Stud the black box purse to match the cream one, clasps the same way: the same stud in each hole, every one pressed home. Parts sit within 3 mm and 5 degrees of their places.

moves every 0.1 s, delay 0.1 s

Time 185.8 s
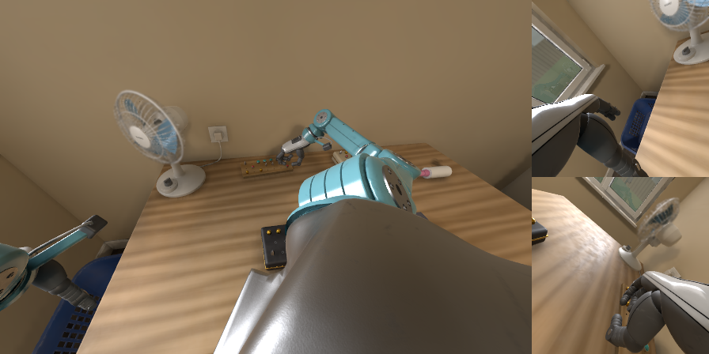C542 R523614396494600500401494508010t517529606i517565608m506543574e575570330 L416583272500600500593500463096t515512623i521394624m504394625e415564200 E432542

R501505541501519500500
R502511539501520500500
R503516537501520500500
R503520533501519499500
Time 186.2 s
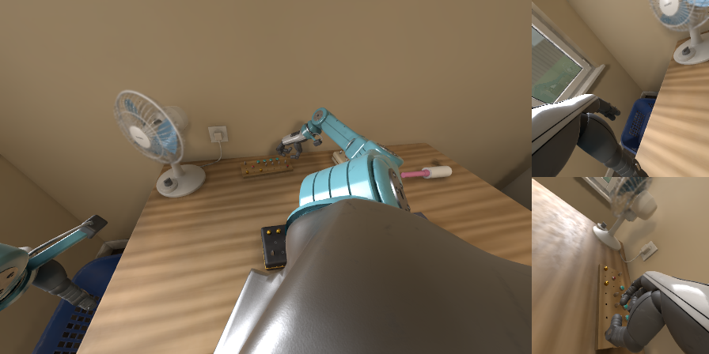C542 R524617413494600501407494536010t517529606i517565608m506543574e568568337 L416583272500600500593500463096t515512623i521394624m504394625e415564200 E432542

R501523528501519499500e486499510
R500522523501519500500
R500519518501519500500
R500516513501517500500
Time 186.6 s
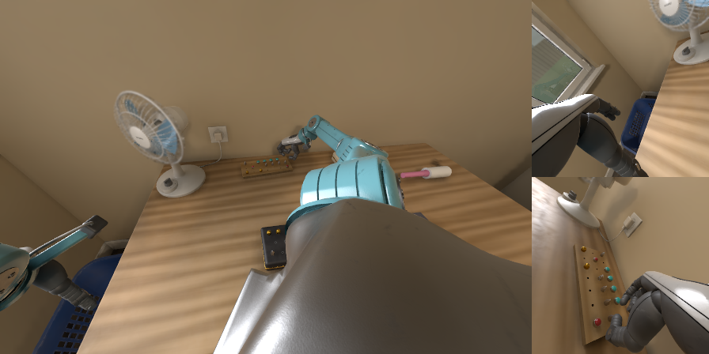C542 R525626424495600503420494560010t517529606i517565608m506543574e561568342 L416584272500600500593500463096t515512623i521394624m504394625e415565200 E432542

R500512509501513500500
R500508506501508500500
hold
R500502500500501500500
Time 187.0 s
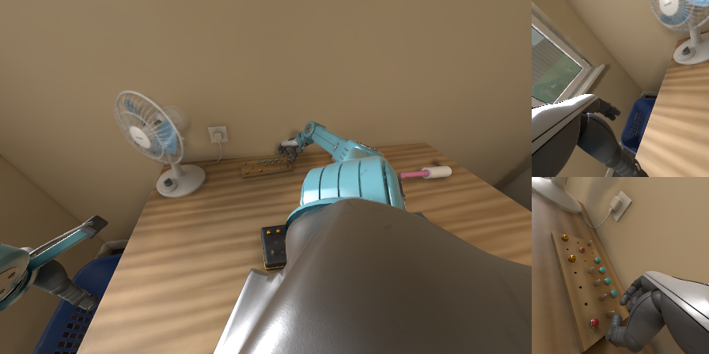C542 R525631428496600504431494572010t517529606i517565608m506543574e560570342 L416584272500600500593500463096t515512623i521394624m504394625e415565200 E432542

hold
R500500500
R499501500
R497506500
R496512500
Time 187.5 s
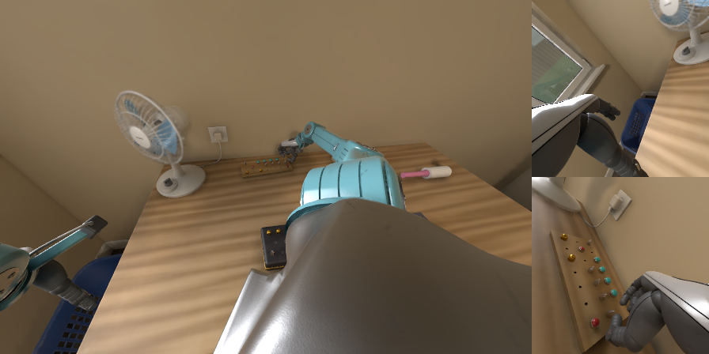C542 R525631428495600504431494572010t517529606i517565608m506543574e560570342 L416584272500600500593500463096t515512623i521394624m504394625e415565200 E432542

R498514500
R500513499
R500510499
R500506500
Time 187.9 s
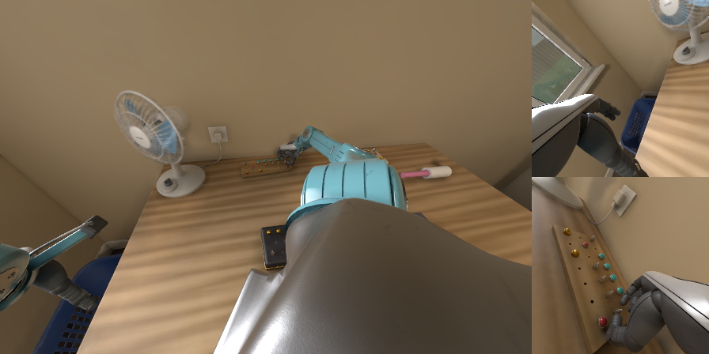C542 R524636427495600504431494572010t517529606i517565608m506543574e557572342 L416584272500600500593500463096t515512623i521394624m504394625e415565200 E432542

R500503500
hold
hold
R501502500
R502502501
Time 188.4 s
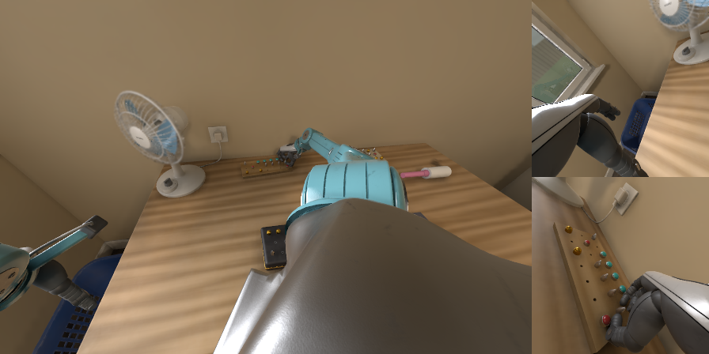C542 R524637427496600504431494572009t517529606i517565608m506543574e556573342 L416584272500600500593500463096t515512623i521394624m504394625e415565200 E432542

hold
Rt500499501
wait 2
Rt500504500i501495500
hold
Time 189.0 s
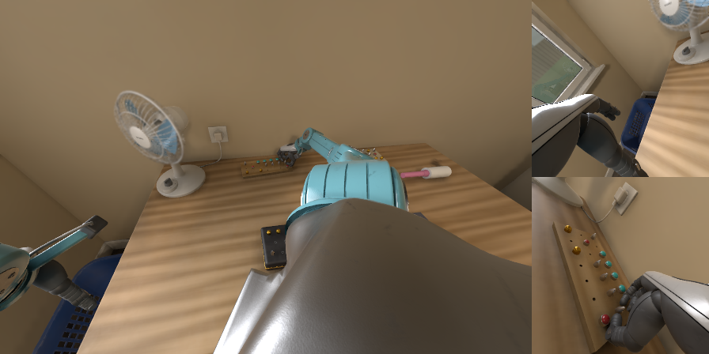C542 R524637428495600504431494572009t518530606i518565608m506543574e556573342 L416584272500600500593500463096t515512623i521394624m504394625e415565200 E432542

hold
Rt500502501i500495500
Rt500502501i500495500
hold
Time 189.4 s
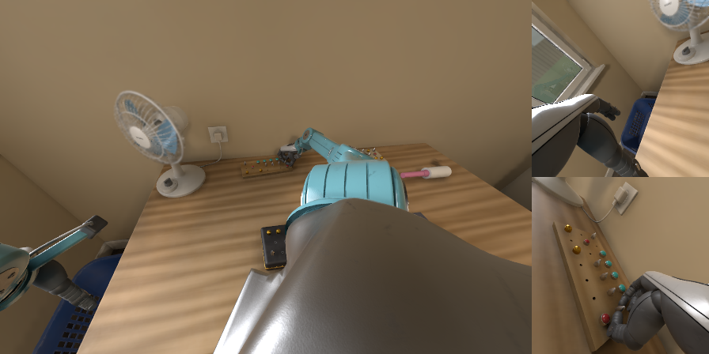C542 R524637428495600504431494572002t518534606i518559608m506543574e556573342 L416584272500600500593500463096t515512623i521394624m504394625e415565200 E432542

Rt500499500i500499499
Rt500501499i500498498m500500498
Rt500503498i501496497m500500497
Rm500500497
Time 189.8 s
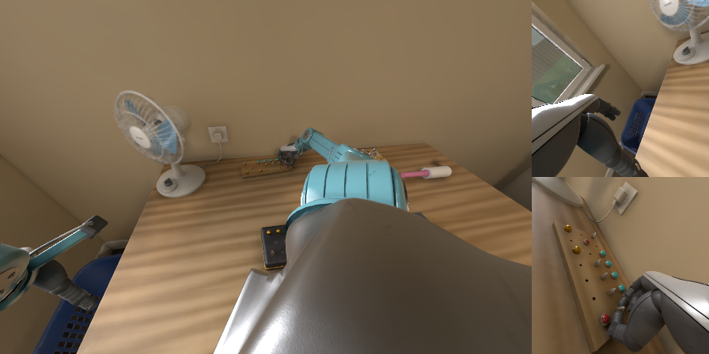C542 R524638428495600504431494572002t518534606i518558607m506543573e556573342 L416584272500600500593500463096t515512623i521394624m504394625e415565200 E432542

R500499500t501505498i501495498m500500497
R500495500m500500497
R500490501m500500497
R501485501i501494498m500500497
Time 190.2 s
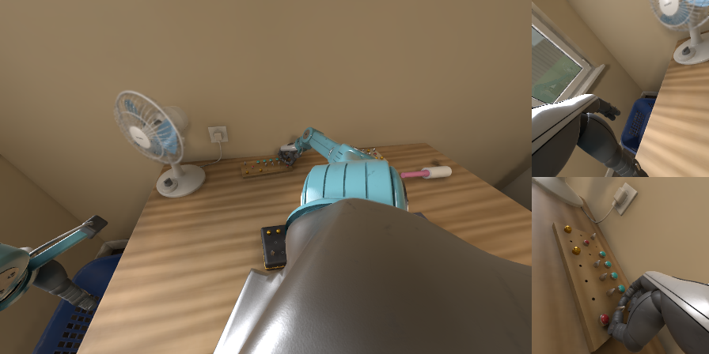C542 R524636427496600504431494572001t518535605i519557607m506543569e556573342 L416584272500600500593500463096t515512623i521394624m504394625e415565200 E432542

R500487501m500500497
R500493500
Rt500505498m500500497
R500500500
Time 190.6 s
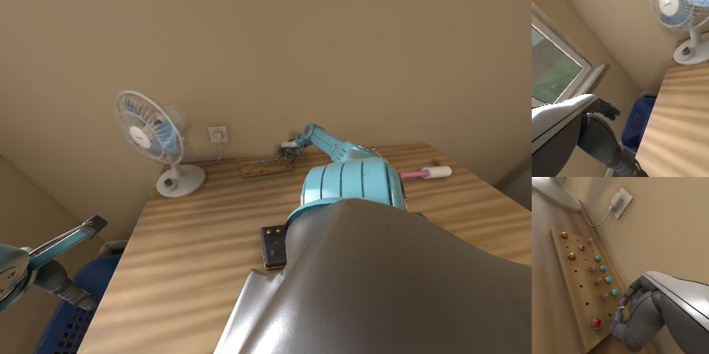C542 R524632428495600504431494572000t518535606i519557608m506543566e558571342 L416584272500600500593500463096t515512623i521394624m504394625e415565200 E432542

hold
R500499500m500501498
R500495500
R500489500
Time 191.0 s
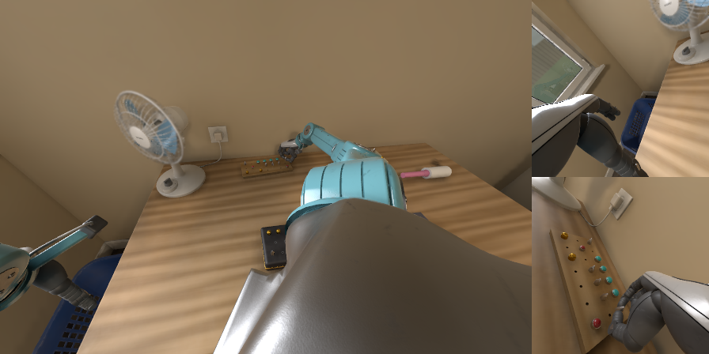C542 R524632428495600504431494572001t518535606i519557608m506544563e558571342 L416584272500600500593500463096t515512623i521394624m504394625e415565200 E432542

R500481498500496499500
R500476495500490499500
R501472488500485500500
R502472479500482501500
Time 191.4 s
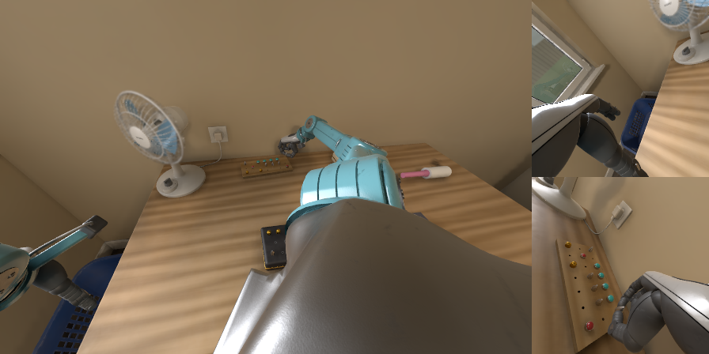C542 R524624426496600504425494565001t518535606i519557608m506544563e561568342 L416584272500600500593500463096t515512623i521394624m504394625e415565200 E432542

R502478467499480500500e522497485
R502485458499480500500
R503492453499480500500
R504497450499480500500
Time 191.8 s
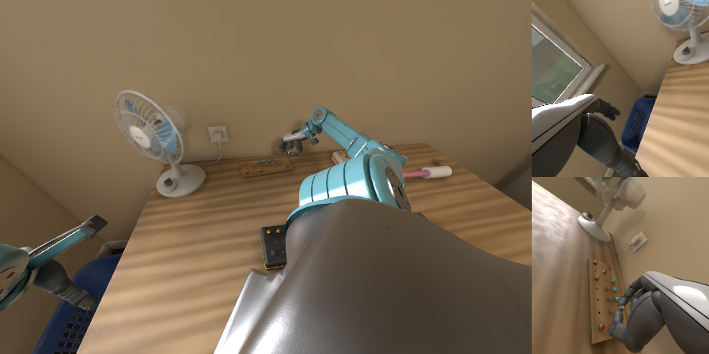C542 R525615412495600503410494542001t518535606i519557608m506544563e569567337 L416583272500600500593500463096t515512623i521394624m504394625e415565200 E432542

R504501450499480500500
R503502450499480500500
R503502449499480501500e517506475
R503501449499480501500e517503475
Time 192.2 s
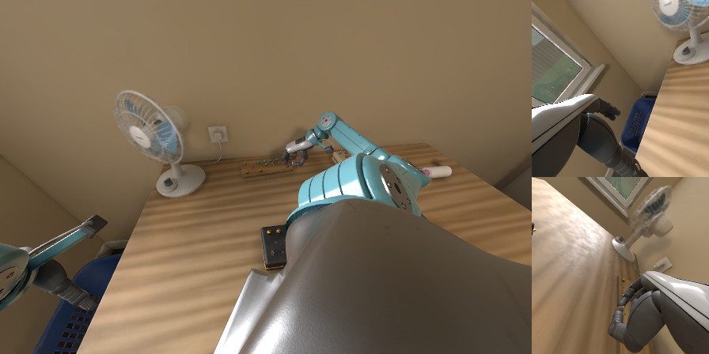C542 R527615391495600502401495515001t518535606i519557608m506544563e578571326 L416583272500600500593500463096t515512623i521394624m504394625e415564200 E432542

R504501449499480500500
R504502450499480500500
R504502450499479500500
R504501449499479500500
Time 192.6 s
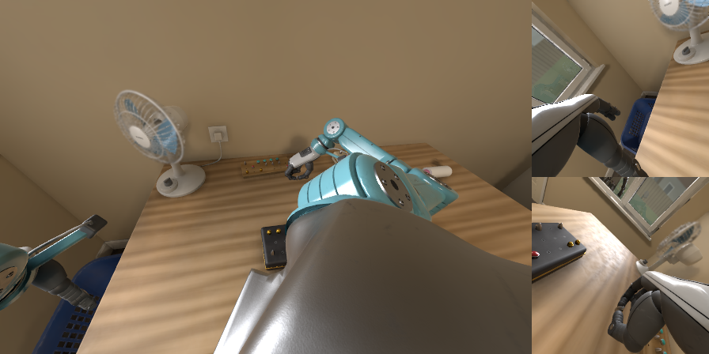C542 R529615370495600500401495486001t518535606i519557608m506544563e585572315 L417583272500600500593500463096t515512623i521394624m504394625e415564200 E432542

R502500449498480500500
R501500450498480501500
R502500450498480501500e505507476
R504500450499480500500e503509475
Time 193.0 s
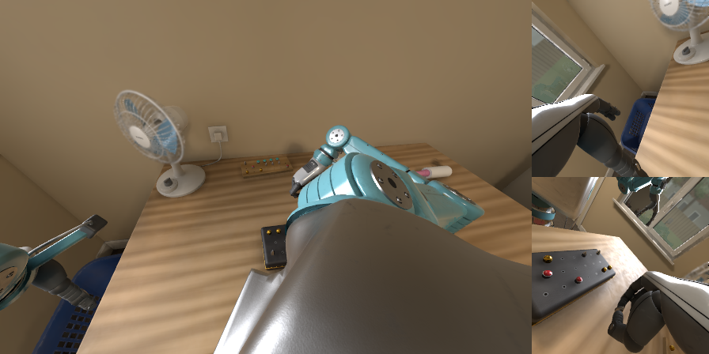C542 R530615349495600498409494458001t518535606i519557608m506544563e589573305 L416583272500600500593500463096t515512623i521394624m504394625e415564200 E432542

R504502450499480500500
R504504451499480500500
R504507454499480500500
R504509458499480500500
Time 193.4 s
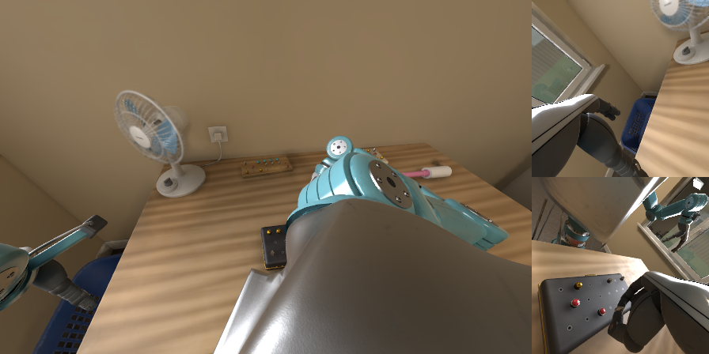C542 R532616329496600497425495434001t518535606i519557608m506544563e591575295 L416583272500600500593500463096t515512623i521394624m504394625e415564200 E432542

R503511464498480500500
R502511470499480500500
R501510478499484500500
R501507484499489500500
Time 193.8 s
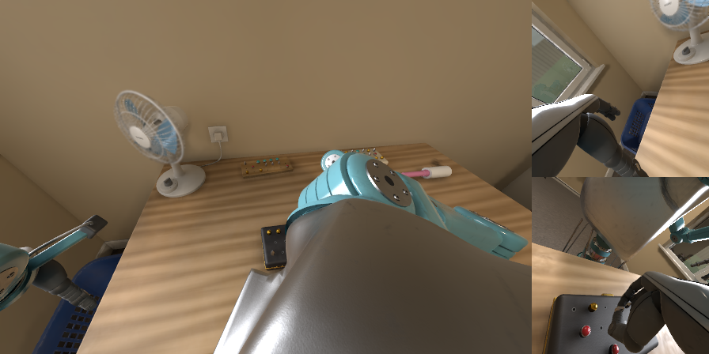C542 R534620315497600495447495416001t518535606i519557608m506544563e592574289 L416583272500600500593500463096t515512623i521394624m504394625e415564200 E432542

R501504492499494500500
hold
R500500500
hold
hold
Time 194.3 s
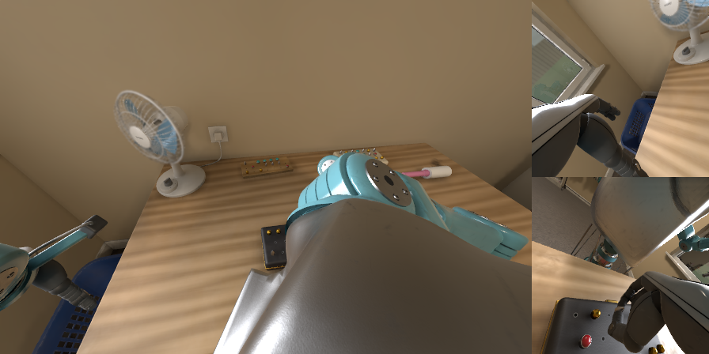C542 R534621312497600494453494412001t518535606i519557608m506544563e592574289 L416583272500600500593500463096t515512623i521394624m504394625e415564200 E432542

R499504499
R499508498
R499508499
R500507500
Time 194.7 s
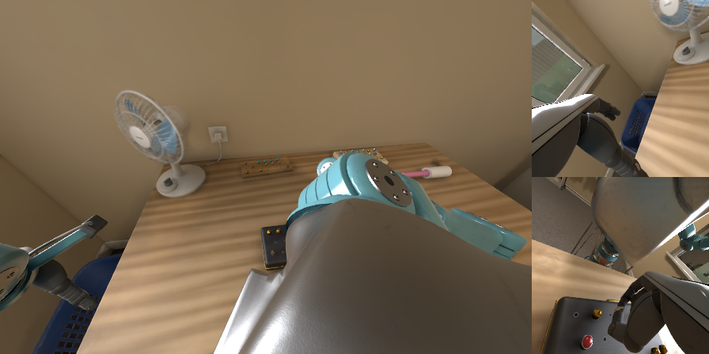C542 R534623311497600494453494412001t518535606i519557608m506544563e592574288 L416583272500600500593500463096t515512623i521394624m504394625e415564200 E432542

R500505500
R500504499
hold
hold
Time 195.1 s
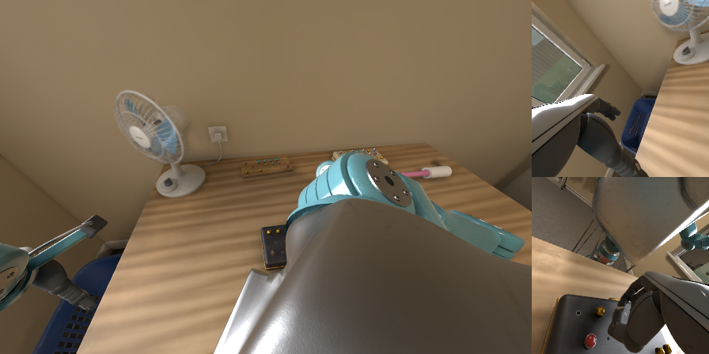C542 R534625311498600494453494412001t518535606i519557608m506544563e592575288 L416583272500600500593500463096t515512623i521394624m504394625e415564200 E432542

hold
R499500500
R499501500
R500503500
R500504500
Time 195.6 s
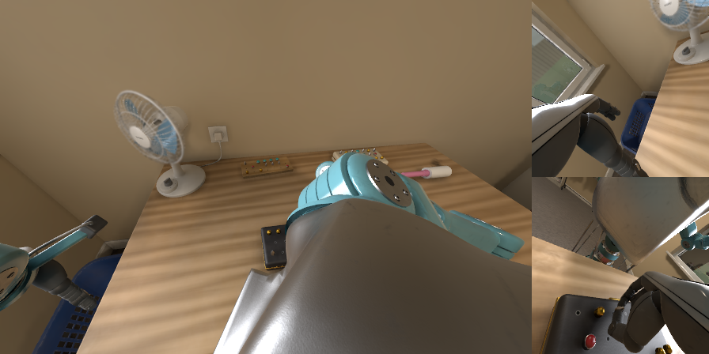C542 R533626311497600494453494412001t518535606i519557608m506544563e592575288 L416583272500600500593500463096t515512623i521394624m504394625e415564200 E432542

hold
hold
R500500500
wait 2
R500504500
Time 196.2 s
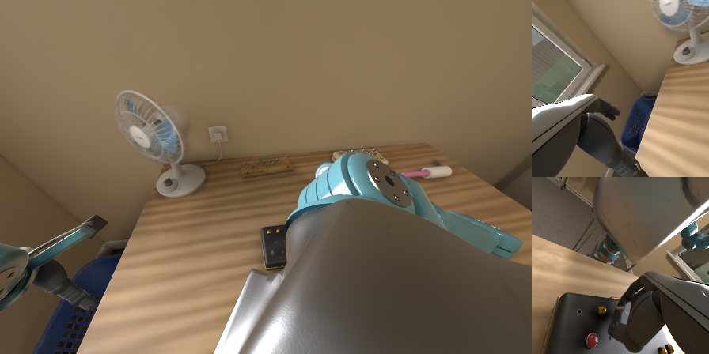C542 R533627311497600494453494412001t518535606i519557608m506544563e592575288 L416583272500600500593500463096t515512623i521394624m504394625e415564200 E432542

R499507499
R499506499
R500502500
R500499500
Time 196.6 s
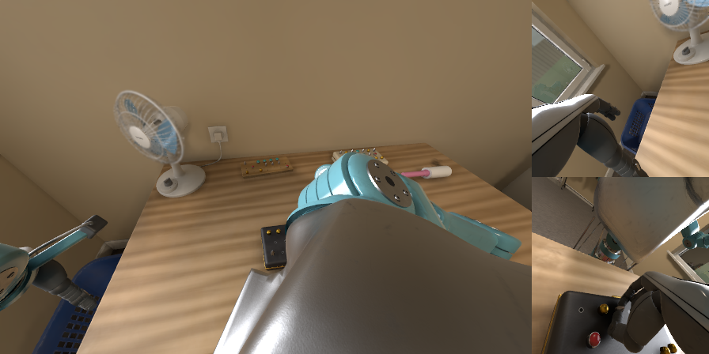C542 R533628311497600494453494412001t518534606i519556608m506544563e591576288 L416583272500600500593500463096t515512623i521394624m504394625e415564200 E432542

R500496500
hold
R499497500
Rt501506498i501494497m500501500
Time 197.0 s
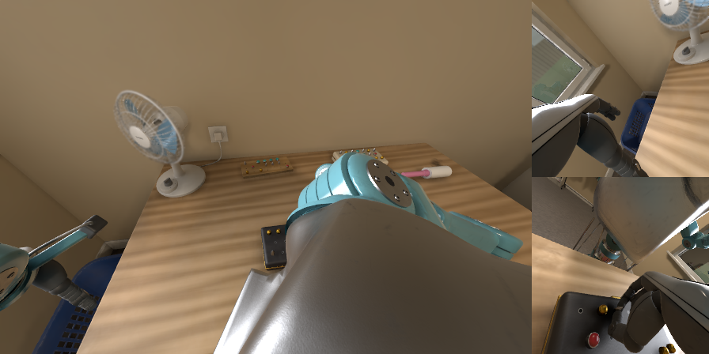C542 R534627311497600494453494412001t518534606i519556608m506544563e592576288 L416583272500600500593500463096t515512623i521394624m504394625e415564200 E432542

hold
R500500500
hold
R501499500
R501498500
hold
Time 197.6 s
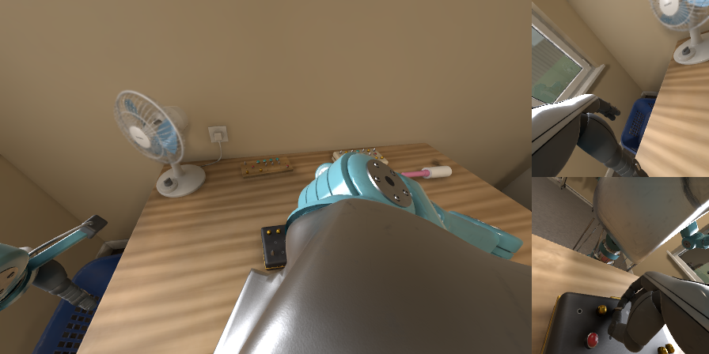C542 R533627311497600494453494412001t518535607i519556608m506545563e592575288 L416583272500600500593500463096t515512623i521394624m504394625e415564200 E432542

hold
hold
R500495500
R500491500
hold
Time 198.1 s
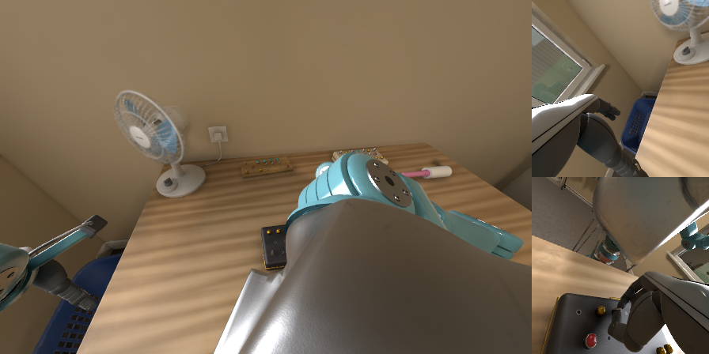C542 R534625311497600494453494412000t518536606i519555608m506545563e592575288 L416583272500600500593500463096t515512623i521394624m504394625e415564200 E432542

R500498500t501504498i501496498
hold
Rt500504499
Ri500496499
Rt500502499i500498499
Rt500500499i500500499
Rt500499500i500501500
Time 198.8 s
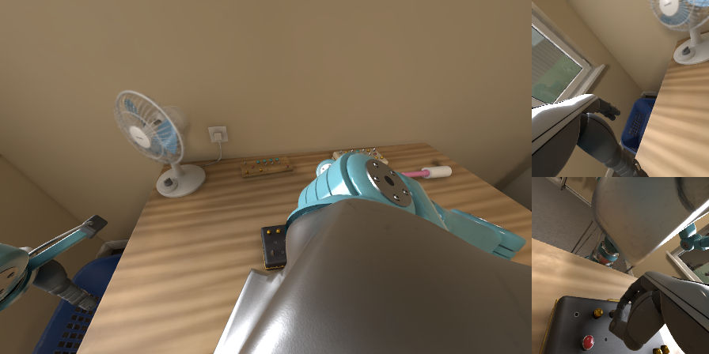C542 R534624311498600494453494412000t519538605i519553607m506545563e592574288 L416583272500600500593500463096t515512623i521394624m504394625e415564200 E432542

Rt500498500i500502500
Rt500497500i500503500
Rt500492501i499509501m500499504
Rt499490501i498512501m500498507
Rt499493501m500498507
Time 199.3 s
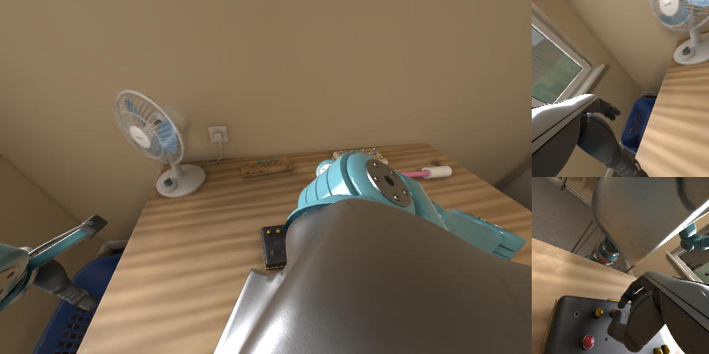C542 R534624311497600494453494412004t518533606i519559607m506544565e592575288 L416583272500600500593500463096t515512623i521394624m504394625e415564200 E432542

Rm500500506
Rm500500505
R500497500
R501492500m500500502
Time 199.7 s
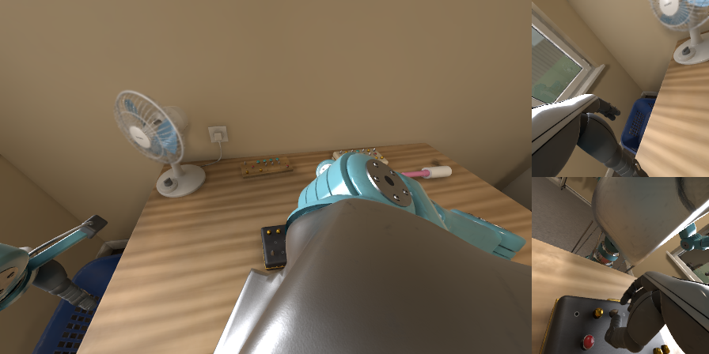C542 R533624311497600494453494412012t518528606i517566608m506543573e592575288 L416583272500600500593500463096t515512623i521394624m504394625e415564200 E432542

R501486502500502500500t500499500
R500481507500507500500
R498480518500512500500
R496484531500517500500
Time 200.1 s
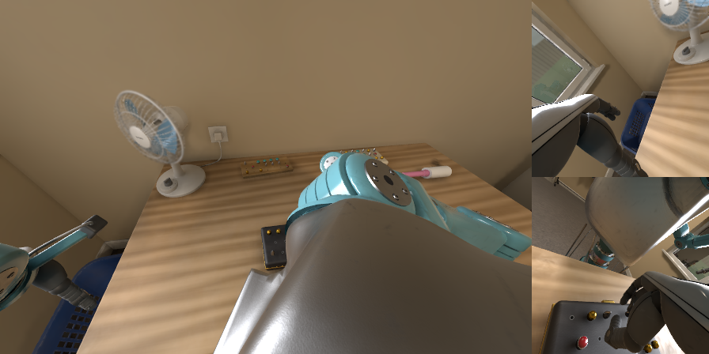C542 R534618313497600495447494415013t518527606i517567608m506543574e593573288 L416583272500600500593500463096t515512623i521394624m504394625e415564200 E432542

R494491542500519500500
R493498549500520500500
R492501552501520500500
R491500553501520500500
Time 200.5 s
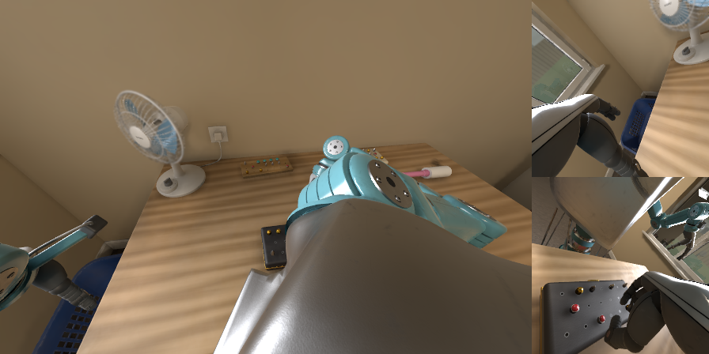C542 R531615331496600495426493433013t518527606i517567608m506543574e591574296 L416583272500600500593500463096t515512623i521394624m504394625e415564200 E432542

R492500552501520500500
R493501551501520500500
R493501551501520500500
R492501551501520500500
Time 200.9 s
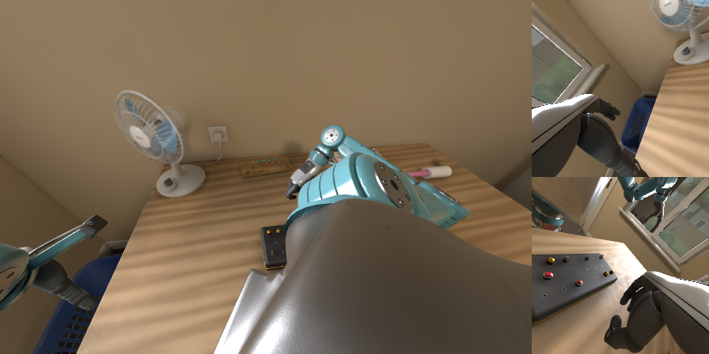C542 R527615353494600497410493457013t518527606i517567608m506543574e587576307 L416583272500600500593500463096t515512623i521394624m504394625e415564200 E432542

R493501551501520500500
R494500551501520499500
R494500551501520499500
R493499552501520500500
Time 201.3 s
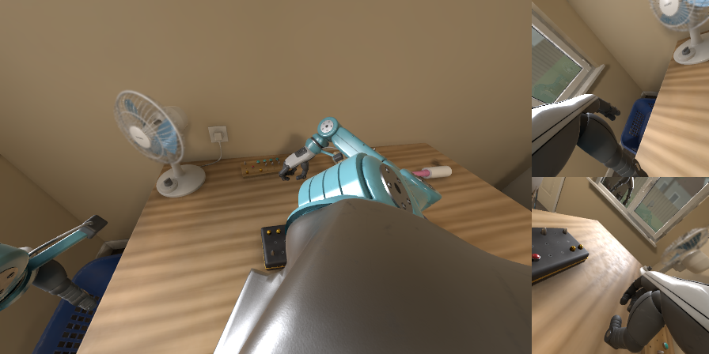C542 R524614374494600498401494484013t518527606i517567608m506543574e581576318 L416583272500600500593500463096t515512623i521394624m504394625e415564200 E432542

R492499552501520500500e485491526
R491499552501520499500
R490501552501520499500
R490502553501520500500
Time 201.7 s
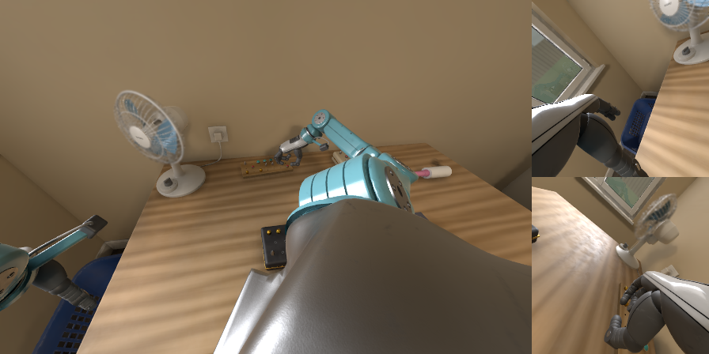C542 R521614396494600500401494513013t518527606i517567608m506543574e574572329 L416583272500600500593500463096t515512623i521394624m504394625e415564200 E432542

R491506553501520499500
R492511551501520499500
R493517548501520499500
R495523544501520499500
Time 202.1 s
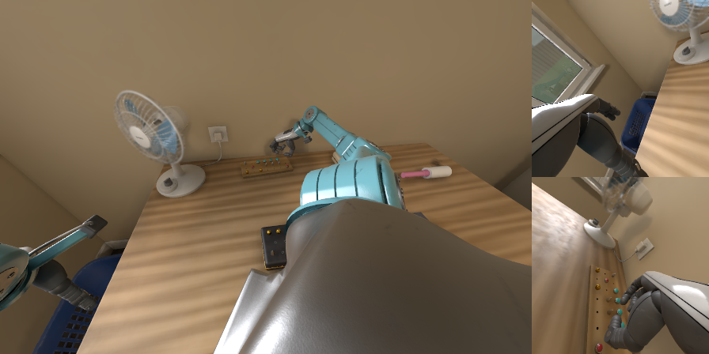C542 R517617418494600501409494540013t518527606i517567608m506543574e563568341 L416583272500600500593500463096t515512623i521394624m504394625e415564200 E432542

R497525537502520499500
R498524528502520499500
R499522520502518499500
R500519514501514500500
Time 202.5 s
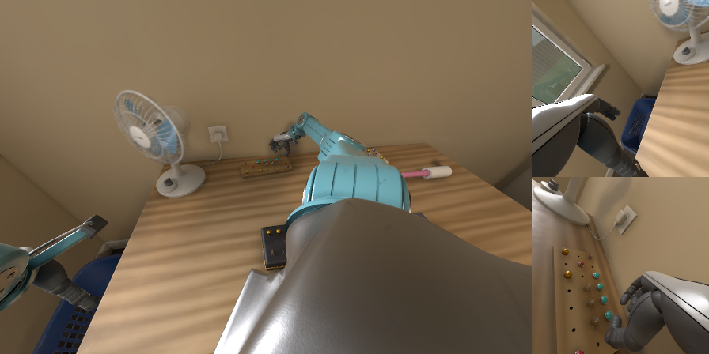C542 R516626432495600503424494565013t518527606i517567608m506543574e550567348 L416583272500600500593500463096t515512623i521394624m504394625e415564200 E432542

R500513508501509500500
R499506504
R500502501
hold
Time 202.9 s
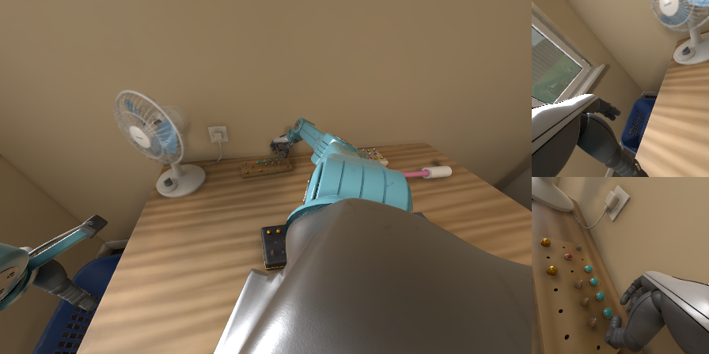C542 R515630435495600504432494573013t518527606i517567608m506543574e546569348 L416583272500600500593500463096t515512623i521394624m504394625e415564200 E432542

hold
R498506498
R497512496
R498514496
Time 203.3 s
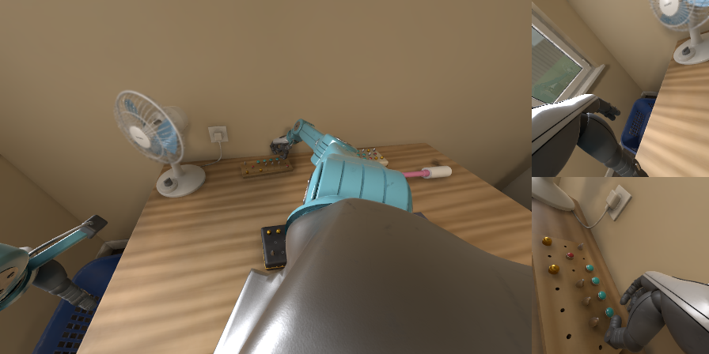C542 R515632434496600505431494573013t518527606i517567608m506543574e545569348 L416583272500600500593500463096t515512623i521394624m504394625e415564200 E432542

R499512498
R499509499
R499506499
R500503499
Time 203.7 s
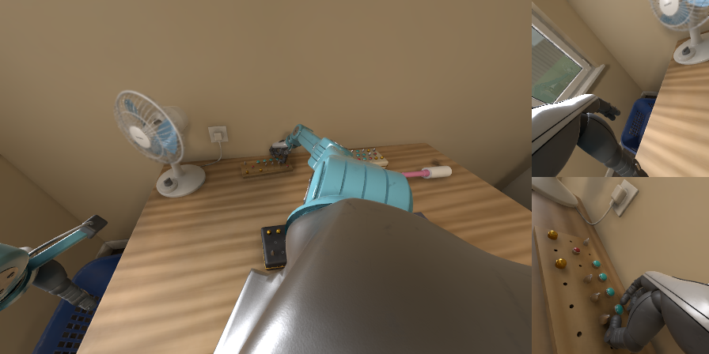C542 R514637433496600505431494572013t518527606i517567608m506543574e544572348 L416583272500600500593500463096t515512623i521394624m504394625e415564200 E432542

hold
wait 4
R501501499t499500501
hold
R500501500
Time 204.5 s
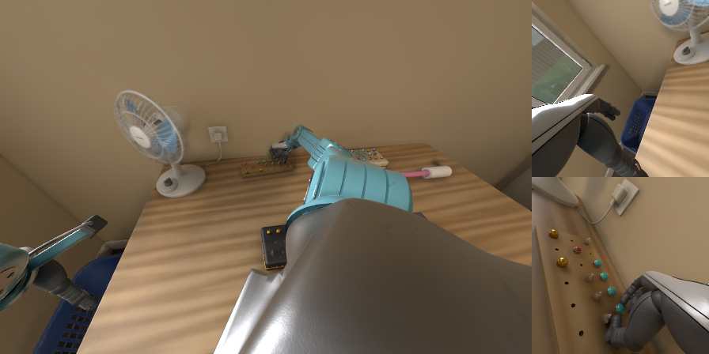C542 R515637433496600505431494572012t517527606i517567608m506543574e544572347 L416583272500600500593500463096t515512623i521394624m504394625e415564200 E432542

hold
Rt500499501
R500502500
R499502501
R498503501
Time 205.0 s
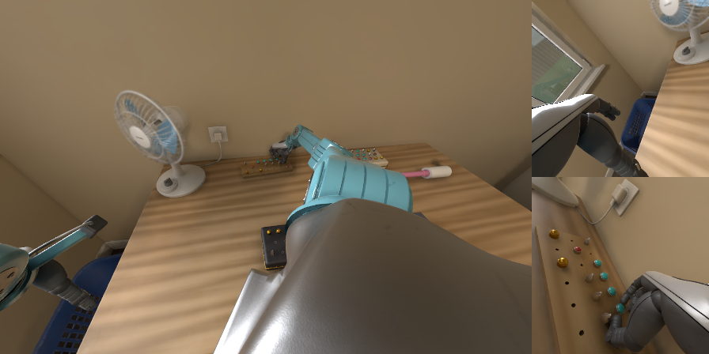C542 R515637433496600505431494572012t517528606i517567608m506543574e544572348 L416583272500600500593500463096t515512623i521394624m504394625e415564200 E432542

R498503501
hold
Rt500499500
hold
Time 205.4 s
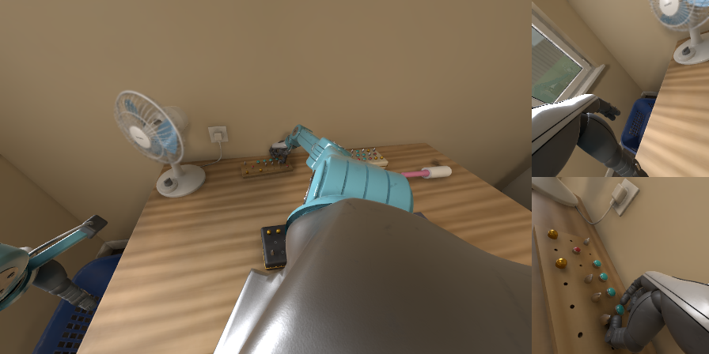C542 R514637434496600505431494572013t517527606i517567608m506543574e543572348 L416583272500600500593500463096t515512623i521394624m504394625e415565200 E432542

hold
Rt501504501i501495500
hold
Ri501495500
Rt500503500i500495500
Ri500495500
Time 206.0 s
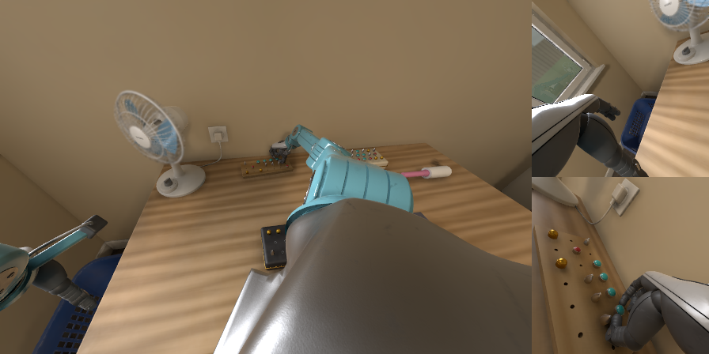C542 R514637434496600505431494572008t517530606i518562608m506543574e543572348 L416583272500600500593500463096t515512623i521394624m504394625e415564200 E432542

Rt500498500i500499500
Rt500500499i500498498m500500499
Rt501503498i501496497m500500497
R500499500t501504499
R499494501t501505499i501495498m500500497
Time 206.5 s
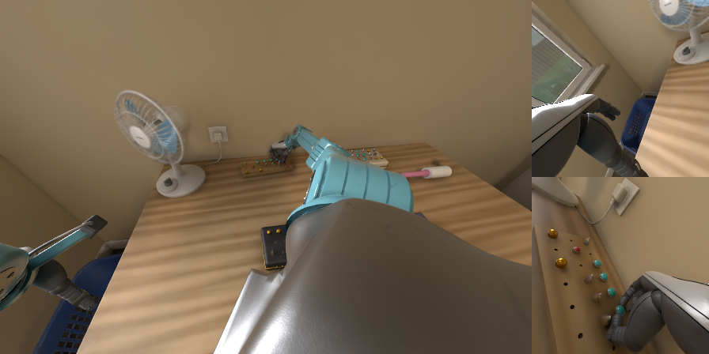C542 R514637434496600505431494573006t517530605i518560607m506543573e543572348 L416583272500600500593500463096t515512623i521394624m504394625e415564200 E432542

R499487501i501494498m500500497
R500481500500500500500m500500497
R501474497500497500500m500500497
R501468493500493500500e523483499
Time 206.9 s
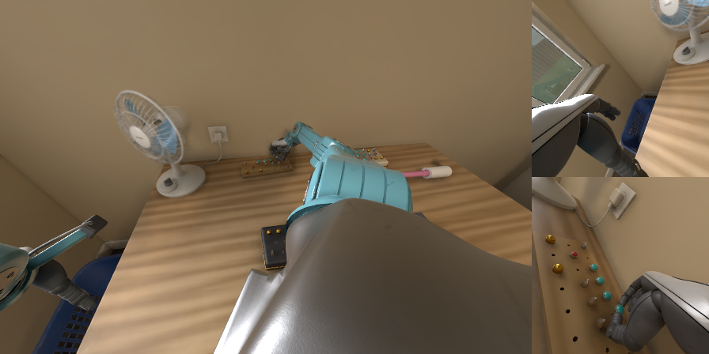C542 R514633434496600505431494572005t518532606i518560608m506543569e546570348 L416583272500600500593500463096t515512623i521394624m504394625e415564200 E432542

R502466486500488500500m500500497
R503468475499483500500
R504475466499480500500t499503498m500500497
R503485459499480500500
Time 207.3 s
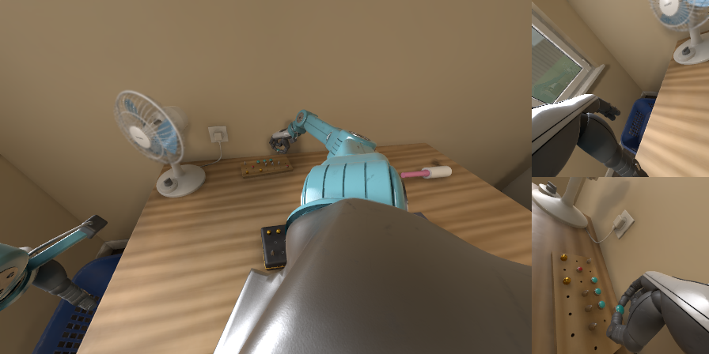C542 R515619428496600504421494561005t518532606i518560608m506544565e557564346 L416583272500600500593500463096t515512623i521394624m504394625e415564200 E432542

R503493454500480500500
R504498452500480501500i501493496m500501499
R504500452499480501500
R504502453499479500500
